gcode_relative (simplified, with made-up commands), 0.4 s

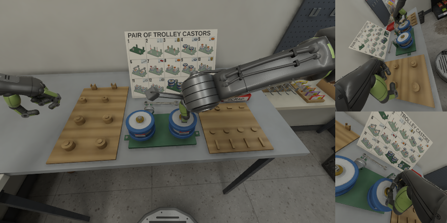R 420 -56 111, 1 1 -100, 100 -9 1, 3, tips 18 33 106, 18 57 108, 6 45 63, -10 43 56, -22 42 51. L 388 370 167, 2 0 -100, -56 83 -1, 13, tips 18 -27 106, 17 -67 107, 6 -44 75, -10 -40 66, -22 -39 59. Base. Head 0 48. Camera 100 2 489, 67 0 -74, 0 -100 0

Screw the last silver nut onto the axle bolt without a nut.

T1 G91 G1 X-2.3 Y-0.8 Z-0.1 A0.5 B0.1 C-49.7 S0.0
T2 G91 G1 X0.0 Y0.0 Z0.0 A0.0 B0.0 C0.0 S13.2
